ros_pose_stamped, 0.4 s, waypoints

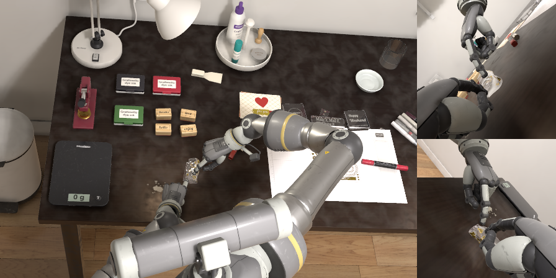R 499 -417 790, 5 7 -100, 50 86 9, 0, tips 28 66 79, 25 92 102, 5 34 54, -8 31 50, -19 31 46. L 505 -286 759, 28 -31 -91, -43 80 -41, 0, tips 27 -66 80, 24 -92 102, 5 -33 54, -8 -32 50, -18 -32 46. Camera -20 426 2360, 31 -48 -82, -72 -68 12
right_pose: {position: {x: 0.4985, y: -0.4174, z: 0.7897}, orientation: {x: 0.260, y: 0.965, z: 0.041, w: 0.013}}
right_gripper: {position: 0.0000}
right_thumb: {thumb_x: 0.0278, thumb_y: 0.0656, thumb_z: 0.0790}
right_index: {index_x: 0.0247, index_y: 0.0923, index_z: 0.1019}
right_middle: {middle_x: 0.0047, middle_y: 0.0341, middle_z: 0.0536}
right_ring: {ring_x: -0.0083, ring_y: 0.0314, ring_z: 0.0495}
right_little: {little_x: -0.0187, little_y: 0.0313, little_z: 0.0456}
left_pose: {position: {x: 0.5047, y: -0.2861, z: 0.7588}, orientation: {x: -0.249, y: 0.945, z: -0.189, w: 0.100}}
left_gripper: {position: 0.0000}
left_thumb: {thumb_x: 0.0273, thumb_y: -0.0655, thumb_z: 0.0795}
left_index: {index_x: 0.0241, index_y: -0.0918, index_z: 0.1018}
left_middle: {middle_x: 0.0046, middle_y: -0.0334, middle_z: 0.0536}
left_ring: {ring_x: -0.0084, ring_y: -0.0319, ring_z: 0.0495}
left_little: {little_x: -0.0184, little_y: -0.0317, little_z: 0.0456}

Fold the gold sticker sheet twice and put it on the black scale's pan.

right_pose: {position: {x: 0.4985, y: -0.4176, z: 0.7894}, orientation: {x: 0.260, y: 0.965, z: 0.041, w: 0.013}}
right_thumb: {thumb_x: 0.0273, thumb_y: 0.0659, thumb_z: 0.0797}
right_index: {index_x: 0.0249, index_y: 0.0922, index_z: 0.1019}
right_ring: {ring_x: -0.0083, ring_y: 0.0314, ring_z: 0.0494}
right_little: {little_x: -0.0183, little_y: 0.0313, little_z: 0.0461}
left_pose: {position: {x: 0.5093, y: -0.2934, z: 0.7480}, orientation: {x: -0.245, y: 0.946, z: -0.189, w: 0.099}}
left_thumb: {thumb_x: 0.0273, thumb_y: -0.0657, thumb_z: 0.0793}
left_index: {index_x: 0.0241, index_y: -0.0917, index_z: 0.1017}
left_middle: {middle_x: 0.0041, middle_y: -0.0333, middle_z: 0.0535}
left_ring: {ring_x: -0.0084, ring_y: -0.0320, ring_z: 0.0494}
left_little: {little_x: -0.0185, little_y: -0.0311, little_z: 0.0462}
